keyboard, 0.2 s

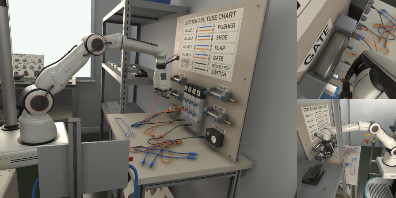R 126 290 1335, 1 75 66, 22 64 -73, 0, tips 25 54 154, 26 79 156, 9 64 88, -15 61 79, -32 60 72. Base. Camera 1311, 2 24 97, 100 -8 0

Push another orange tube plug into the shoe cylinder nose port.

> d2 r1 w1 thumb 0 4 -2 index 1 -3 -2
